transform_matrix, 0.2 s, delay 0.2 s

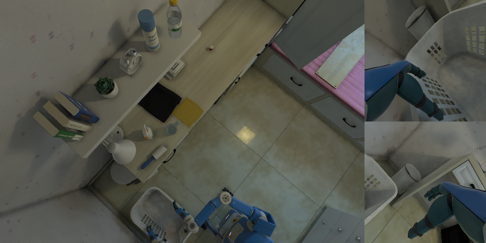R 618 147 526, 28 -16 -95, 96 6 27, 90, tips 15 -6 125, 21 99 126, 4 99 125. L 616 521 263, 0 0 -100, -100 6 0, 96, tips 15 11 123, 21 -100 126, 3 -104 125. Base. Camera 886 -193 2279, 10 -12 -99, -75 -66 0
right matrix: -0.015 0.960 0.279 0.618 0.985 0.063 -0.163 0.147 -0.174 0.273 -0.946 0.526; gripper: 0.090; thumb: 0.015 -0.006 0.125; index: 0.021 0.099 0.126; middle: 0.004 0.099 0.125
left matrix: -0.055 -0.998 0.003 0.616 -0.998 0.055 0.002 0.521 -0.002 -0.003 -1.000 0.263; gripper: 0.096; thumb: 0.015 0.011 0.123; index: 0.021 -0.100 0.126; middle: 0.003 -0.104 0.125
base: 0.000 0.000 0.000

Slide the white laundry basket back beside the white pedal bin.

right matrix: -0.015 0.960 0.279 0.618 0.985 0.063 -0.163 0.146 -0.174 0.273 -0.946 0.526; gripper: 0.091; thumb: 0.015 -0.007 0.124; index: 0.021 0.100 0.126; middle: 0.004 0.100 0.125
left matrix: -0.056 -0.998 0.001 0.616 -0.998 0.056 -0.001 0.513 0.001 -0.001 -1.000 0.352; index: 0.021 -0.104 0.124; middle: 0.004 -0.104 0.125
